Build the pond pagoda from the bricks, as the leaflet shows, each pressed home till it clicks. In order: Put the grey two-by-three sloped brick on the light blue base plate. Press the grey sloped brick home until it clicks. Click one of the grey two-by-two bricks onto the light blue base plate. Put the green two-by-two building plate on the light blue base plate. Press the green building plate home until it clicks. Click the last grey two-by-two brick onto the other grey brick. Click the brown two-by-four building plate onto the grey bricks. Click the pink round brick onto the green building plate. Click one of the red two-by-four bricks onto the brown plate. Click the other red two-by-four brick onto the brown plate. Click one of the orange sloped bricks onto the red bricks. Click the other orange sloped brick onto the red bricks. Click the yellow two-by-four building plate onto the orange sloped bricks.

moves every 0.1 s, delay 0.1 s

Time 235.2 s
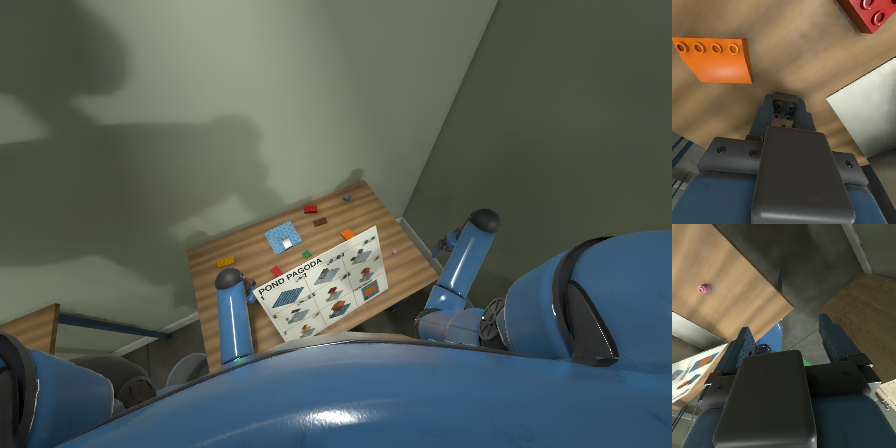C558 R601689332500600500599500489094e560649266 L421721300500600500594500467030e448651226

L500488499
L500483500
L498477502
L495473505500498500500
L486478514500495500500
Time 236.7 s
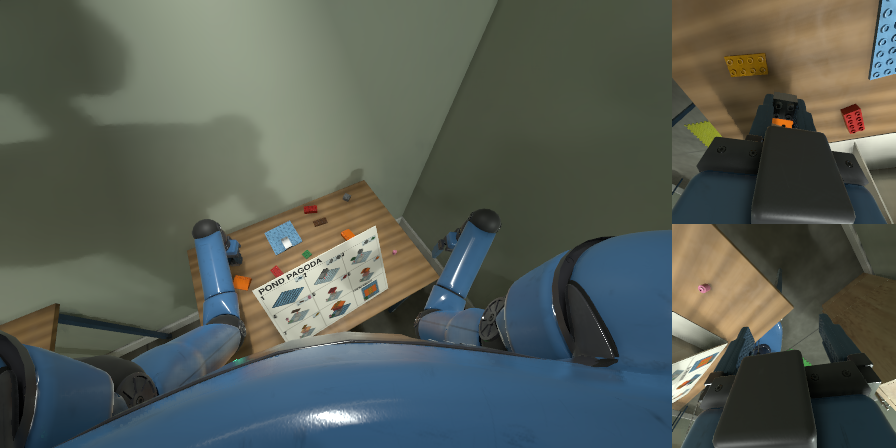C558 R601689332500600500599500489094e560649266 L400707336500600499600500509030e433647262

L510503539501487501500
L517503537501488500500
L522503535501489500500
L526504532500489500500
L529503529500490500500
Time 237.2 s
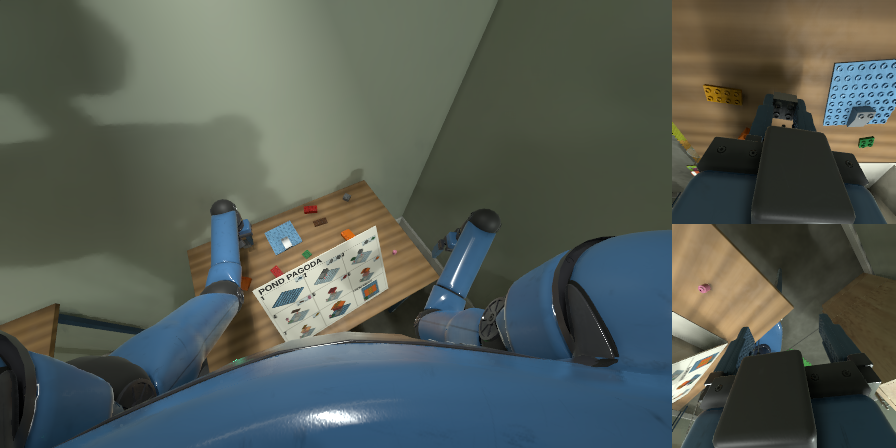C558 R601689332500600500599500489094e560649266 L408710357500600499595501532030e430638280

L532503524501491500500
L536503519501491500500
L538502514501492500500
L538500510500494499500
L536501507500495499500
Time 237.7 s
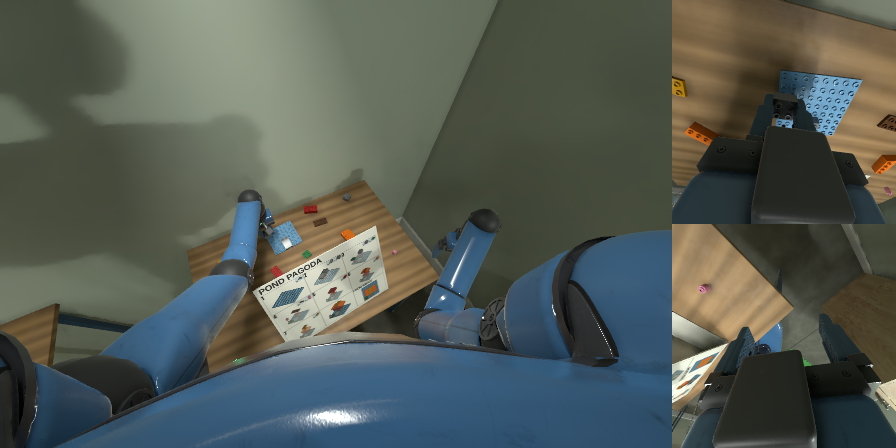C558 R601689332500600500599500489094e560649265 L427711368500600500588501548030e436631291

L531503506500496500500
L521508503500497500500
L511512500
L504512499
L501507499
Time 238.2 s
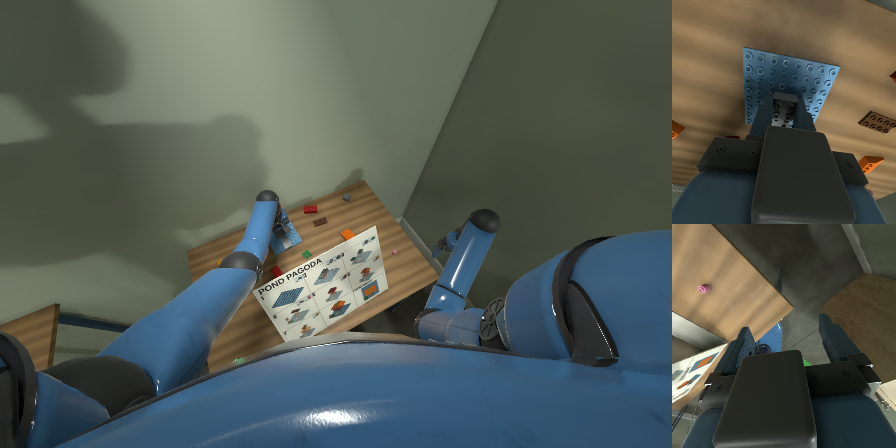C558 R601689332500600500599500489094e560649265 L439716370500600499585501552030e442629295

L500503499
hold
hold
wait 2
L501500499500499500500
L502501499
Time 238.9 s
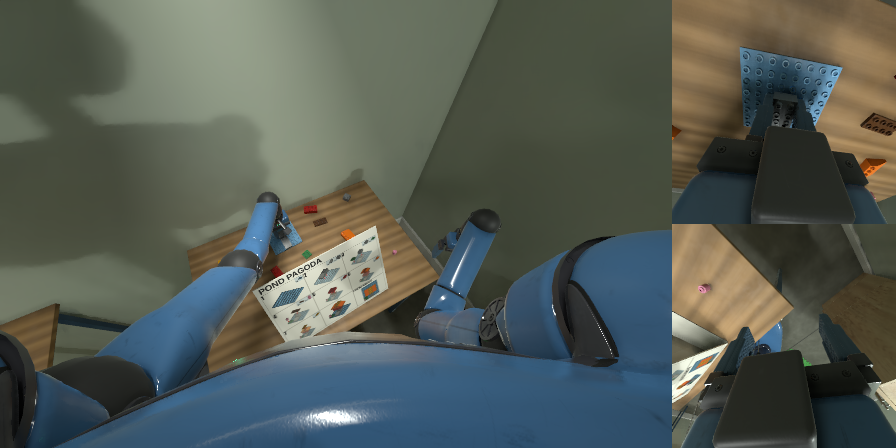C558 R601689332500600500599500489094e560649266 L439717369500600499585500552030e442628296

L502501499
L501501499
hold
L500501500
hold
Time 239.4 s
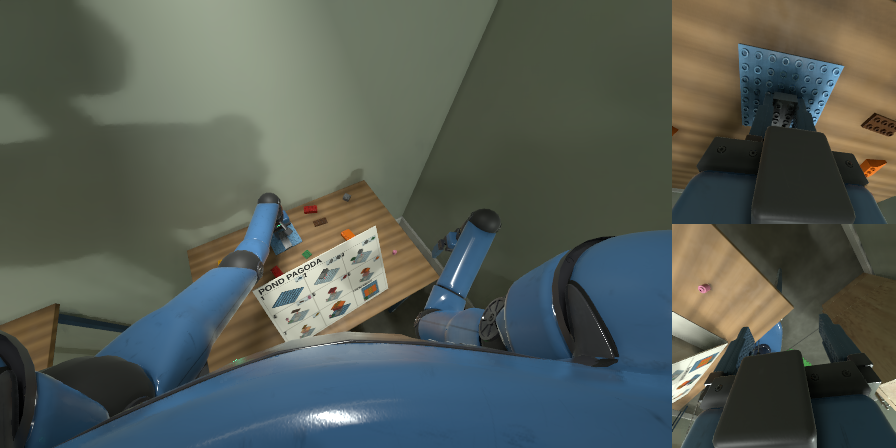C558 R601689332500600500599500489094e560649266 L440718369500600499585500553030e442628296

L500501500
hold
L500502499
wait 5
L500501499
L500500499
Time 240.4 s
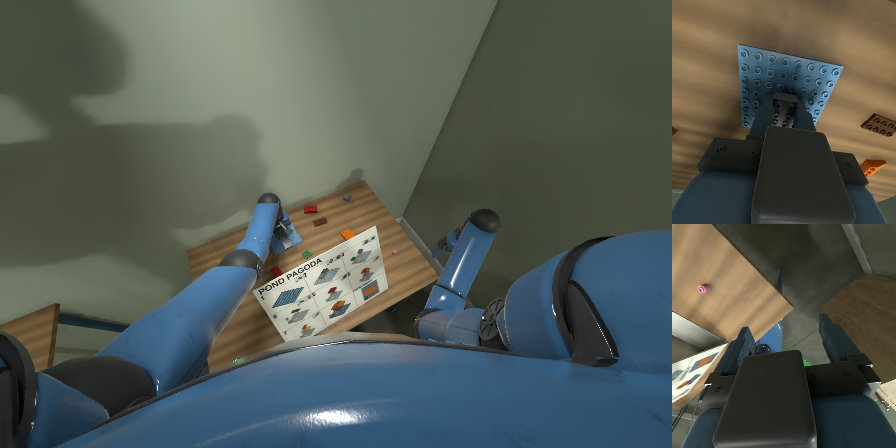C558 R601689332500600500599500489094e560649266 L440718369500600500585500553030e442628296

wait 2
L500500500
hold
L500501500
L500502500
L500503500
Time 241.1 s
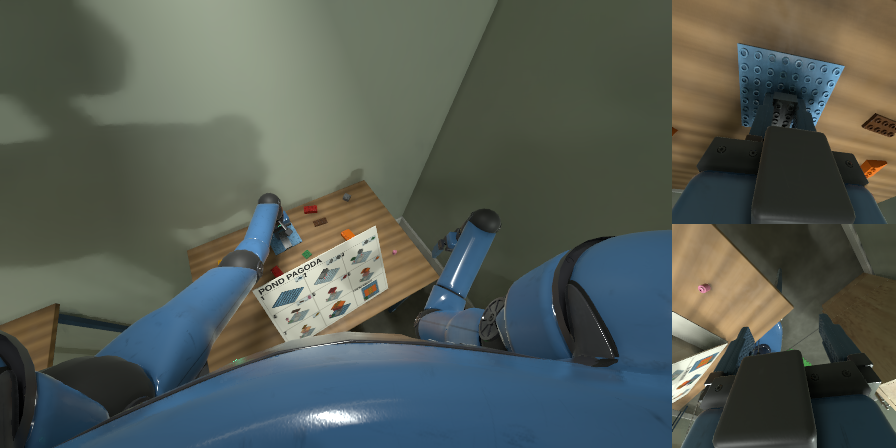C558 R601689332500600500599500489094e560649266 L440718369500600499585500553030e442628296

hold
L500503499
hold
hold
hold
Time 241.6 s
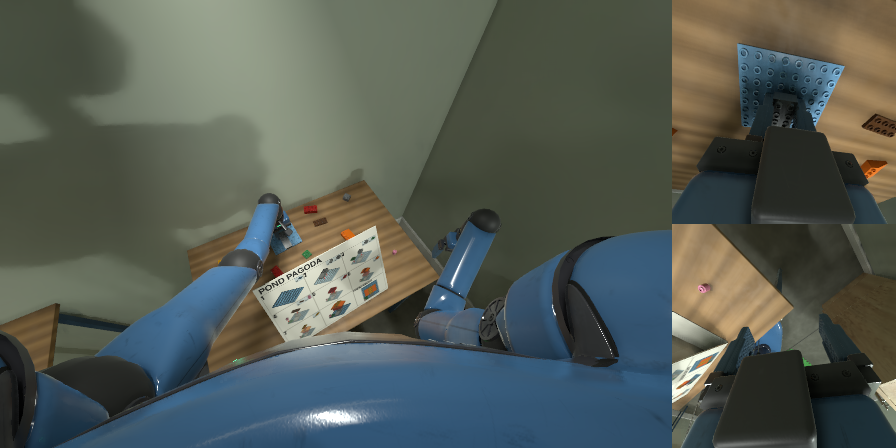C558 R601689332500600500599500489094e560649266 L440718369500600500585500553030e442628297

hold
L500504499
L500506499
L500507499
L500508499
L500508499
L500510499
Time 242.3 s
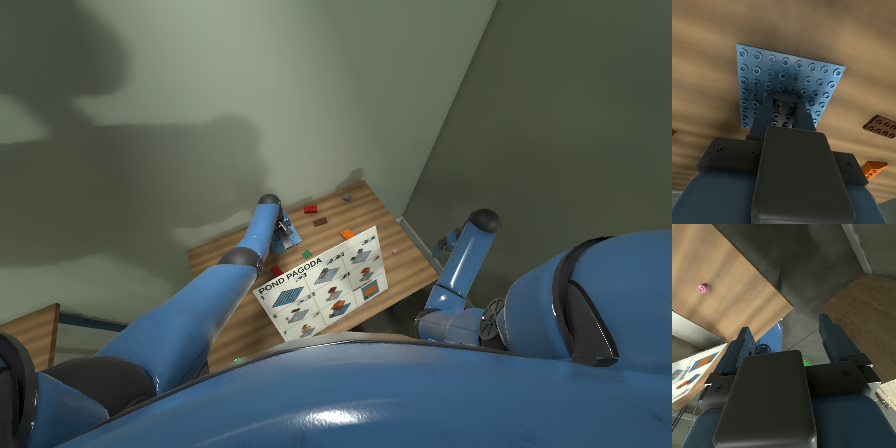C558 R601689332500600500599500489094e560649266 L440719370500600500585500553030e442627298

L499511499
L499512499
hold
hold
R499500503
hold
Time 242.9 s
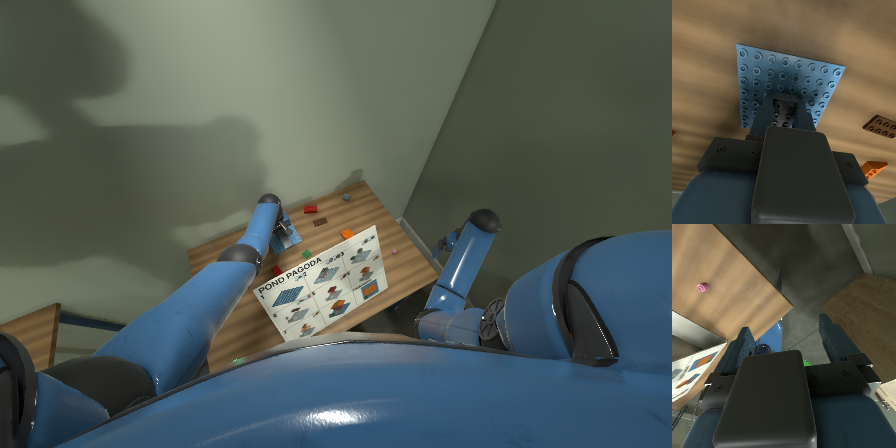C558 R601689332500600500599500489094e560650267 L440719371500600500585500553030e442626300

hold
hold
L500509499
L500507499
L500504499
L500502499
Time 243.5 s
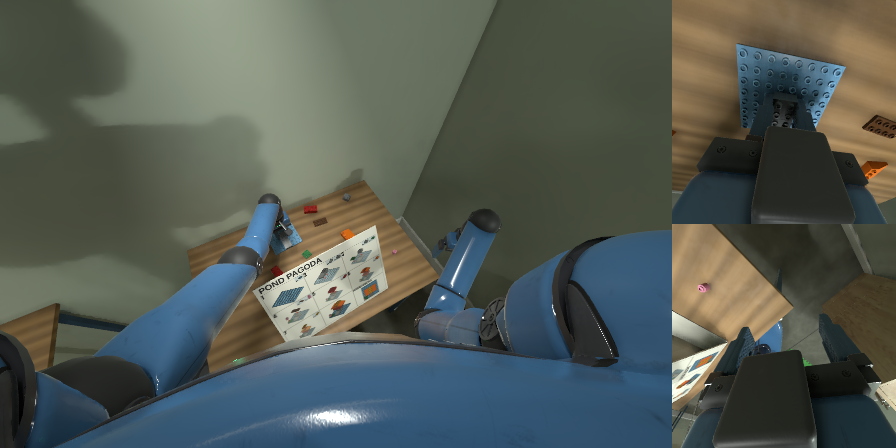C558 R601689332500600500599500489094e560649266 L440719370500600500585500553030e442627299

L500501499
L500500499500500500520
hold
hold
hold
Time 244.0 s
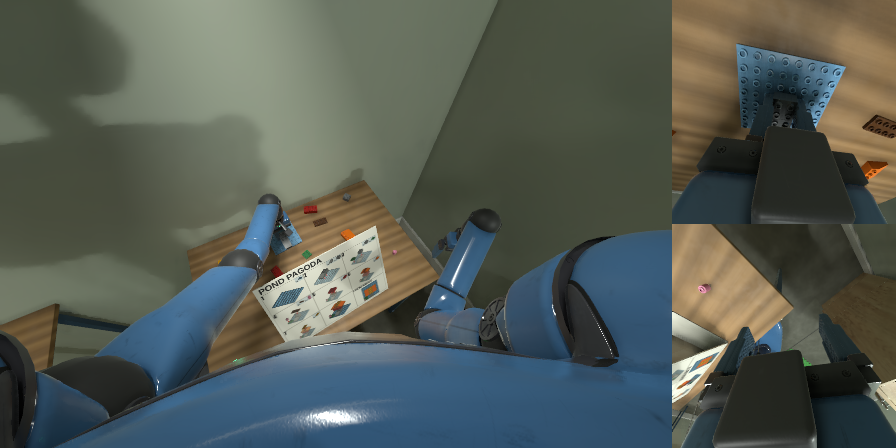C558 R601689332500600500599500489094e560649266 L440719369500600500585500553030e442628296

hold
hold
hold
hold
R500498500 L500497500
R500492500e500492500 L500491500e500493499
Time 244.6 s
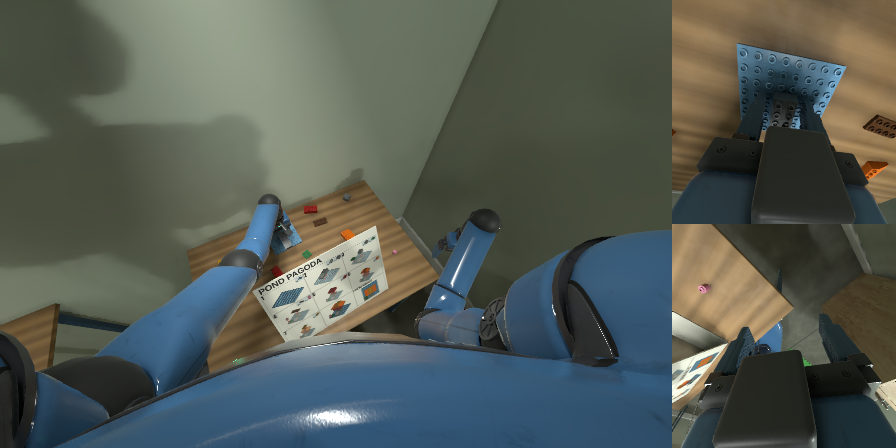C558 R601689332500600500599500489094e560649266 L440719369500600500585500553050e442628296

R500483500e500483500 L500484499e500484500
R500477500e500479500 L500477500e500480499
R500475499e500479501 L500474499e500482497
R500476499e500479501 L500475500e500482497
R500479500e500480500 L500479500e500480500
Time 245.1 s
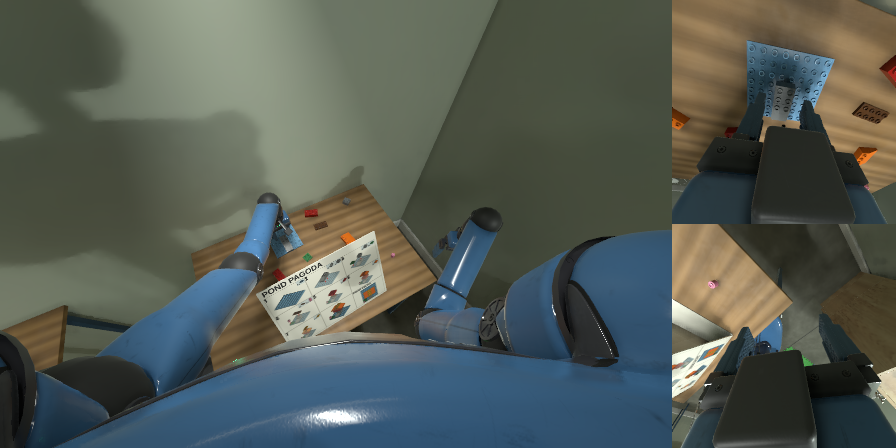C558 R601687332500600500599500489094e561651266 L440717369500600500585500553050e443630295

R500481500e500480500 L500481500e500480501
R500483500e500480499 L500483500e500478502
R500489500e499482499 L500489500e500478504
hold
hold
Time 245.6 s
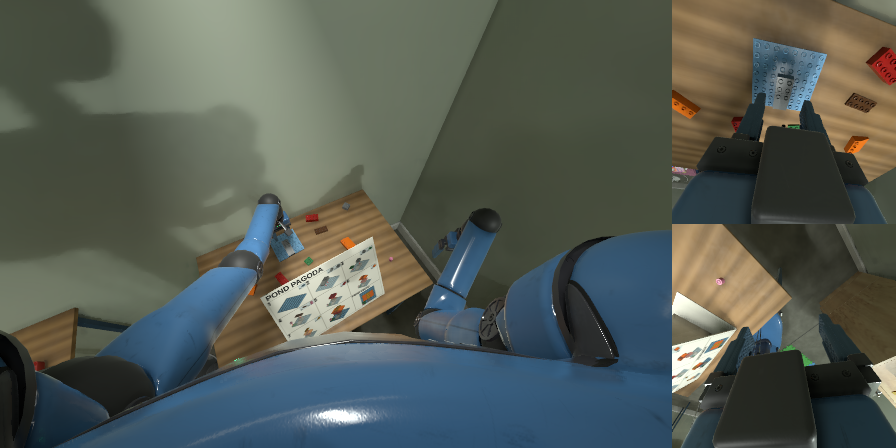C558 R601689332500600500599500489094e560650266 L440719369500600500585500553050e443629296

hold
hold
hold
L502501498
L504502496500499500500
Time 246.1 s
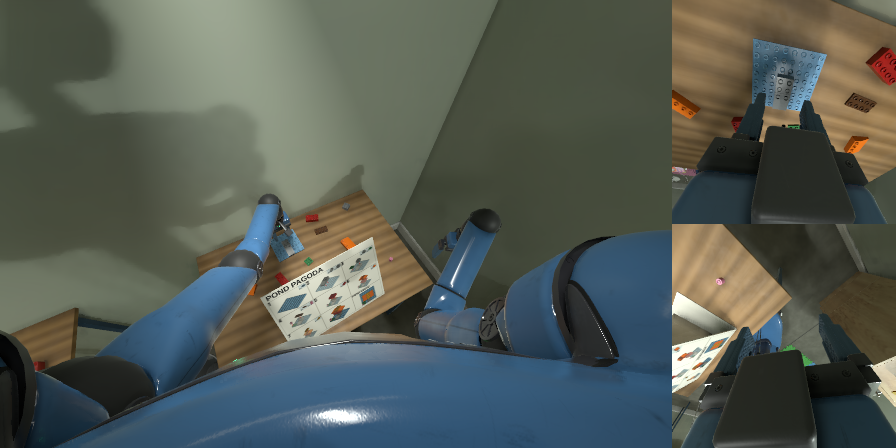C558 R601689332500600500599500489094e560649266 L440719369500600500585500553050e443628296

L508504494500498500500
L512505492500497500500
L516507488500496500500
L520509485500496500500
L523510483500495500500
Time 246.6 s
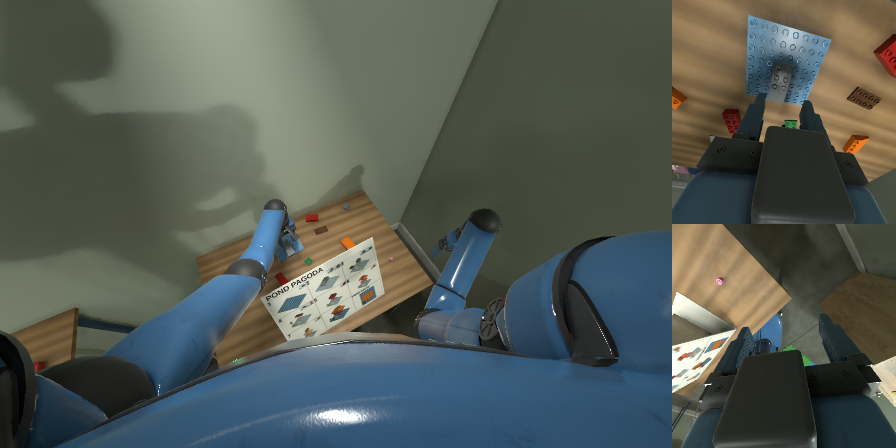C558 R601689332500600500599500489094e560649266 L446722364500600499582500557050e445632292

L525511482500495500500
L525512481500495500500
L525511482500494500500
L523511483500494500500
L521510485500495499500
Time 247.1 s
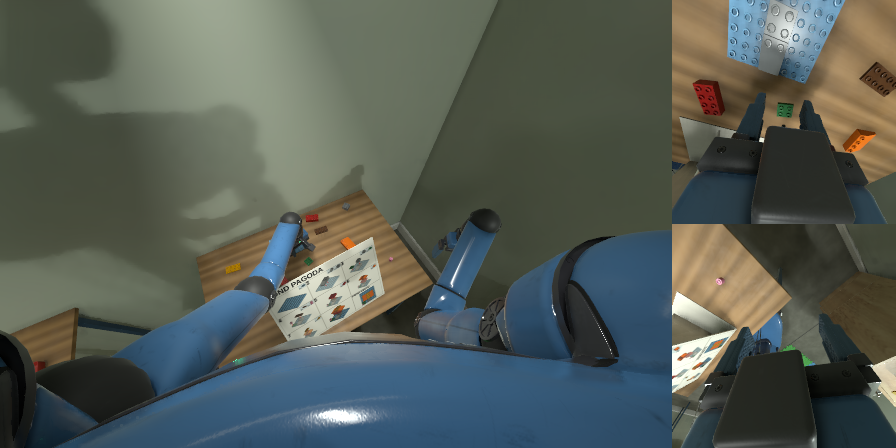C558 R601689332500600500599500489094e560649266 L460728354500600499575501566050e450638283

L517508486500496499500
L513505490500497500500
L509504492500498500500
L506503495
L503501498
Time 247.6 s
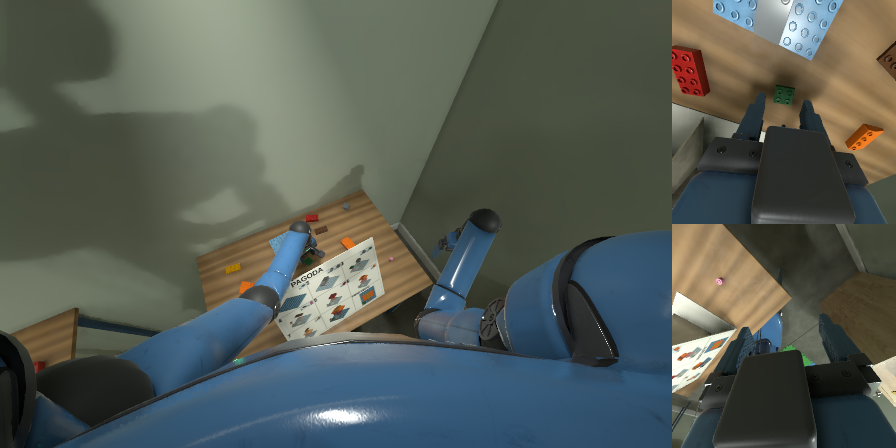C558 R601689332500600500599500489094e560649266 L468732348500600500571500570050e453640278

hold
hold
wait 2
L500502500500499500503
L500505499500499500496
L500509500
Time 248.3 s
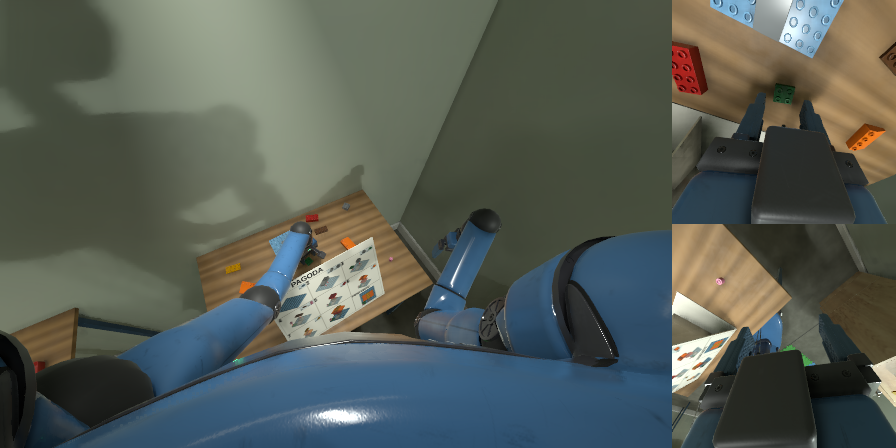C558 R601689332500600500599500489094e560649266 L468732348500600499571500570050e453640278

L500513500500499500494
L500515500
L500514500
L500510500
L500506500
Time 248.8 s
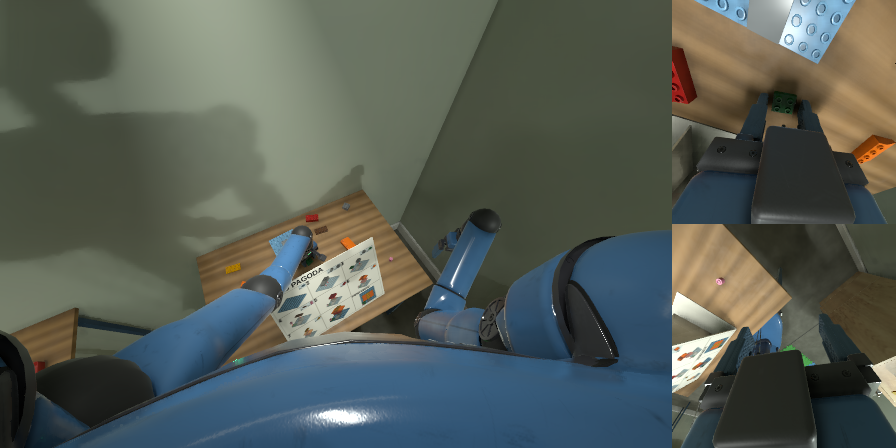C558 R601689332500600500599500489094e560649266 L468740348500600499570501571044e454637283

L500503500
hold
hold
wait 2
L500500499500500500474
hold
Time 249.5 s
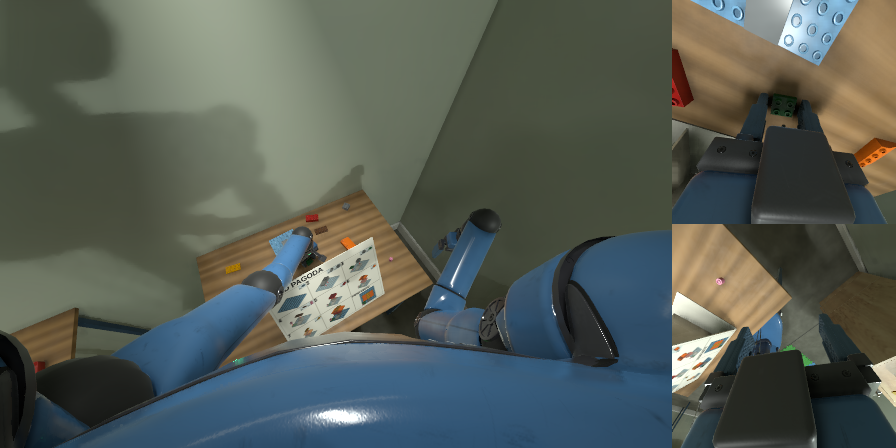C558 R601689332500600500599500489094e560649266 L468741348500600499570500571044e455635286

hold
hold
hold
hold
hold
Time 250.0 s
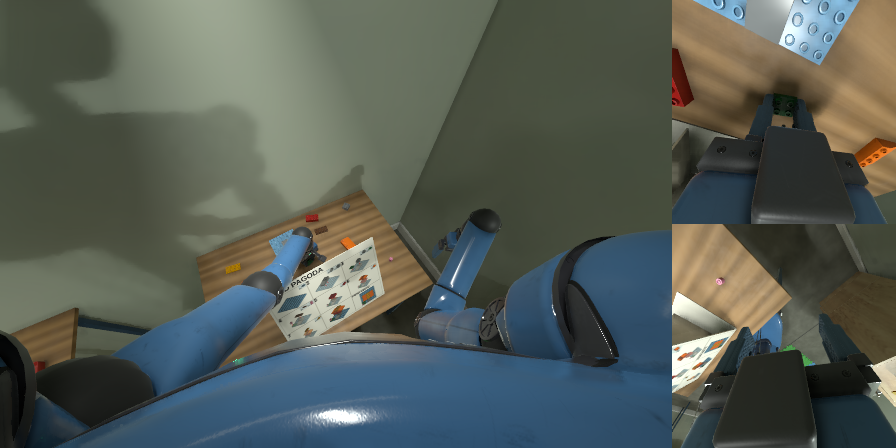C558 R601689332500600500599500489094e560649266 L468741348500600499570500571031e455636285

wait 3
L500497500
L500495500
L500490500
L499486499
L493484500500502500500
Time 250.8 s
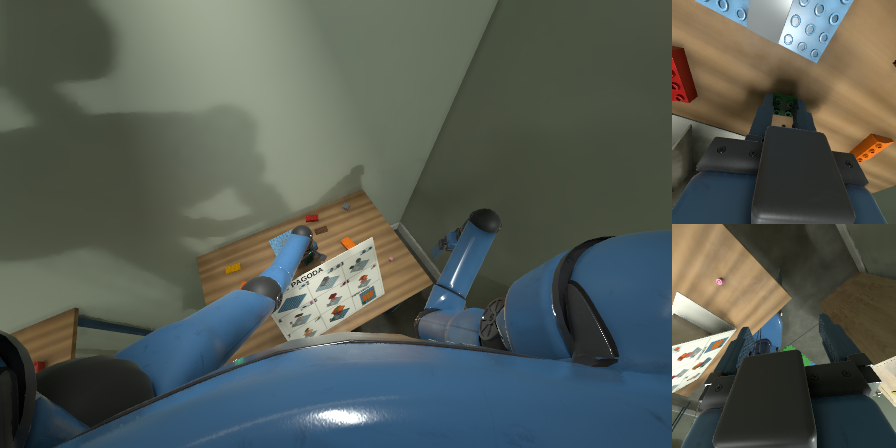C558 R601689332500600500599500489094e560649266 L468738348500600499570500571031e454637282

L485484501500503500500
L476490503500505500500
L470496503500506500500
L467499504500507500500
L467500504500507500500
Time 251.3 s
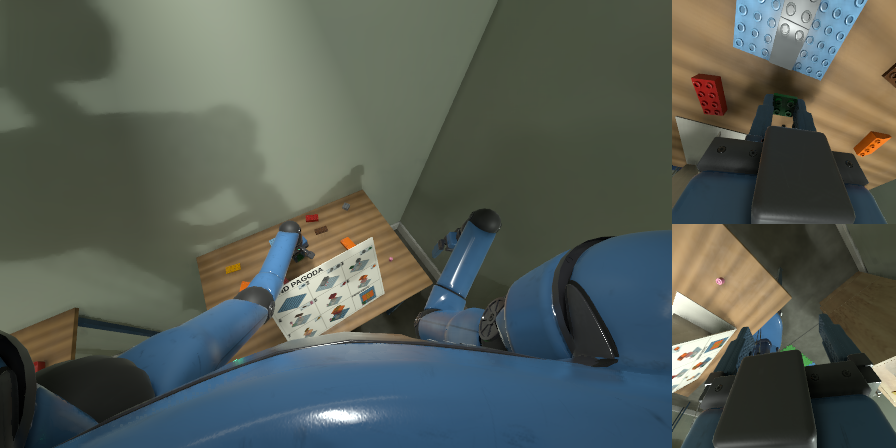C558 R601689332500600500599500489094e560649266 L457732349501600500576500565031e449641277

L467500504500507501500
L468500503500507501500
L471501503500506500500
L475502503500505500500
L484507502500504500500
